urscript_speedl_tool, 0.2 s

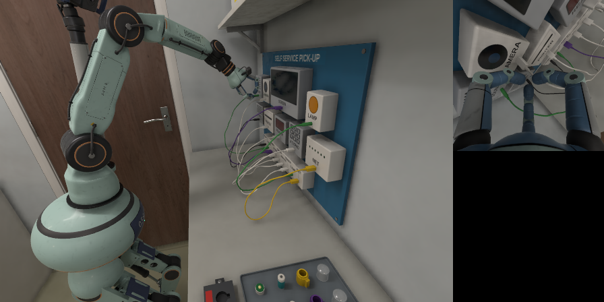R 108 177 963, 63 76 13, -75 65 -13, 13, tips 0 -14 132, 13 8 132, -13 8 132. Base. Camera 539, -4 42 91, 100 9 0

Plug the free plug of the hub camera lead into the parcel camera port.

speedl(in_tool([-0.003, 0.025, -0.111, 0.00, 0.00, 0.00]), a=5)
rq_move(231)
set_thumb([0.000, 0.000, 0.000])
set_index([0.000, 0.000, 0.000])
set_middle([0.000, 0.000, 0.000])
set_base([0.000, 0.000, 0.00])
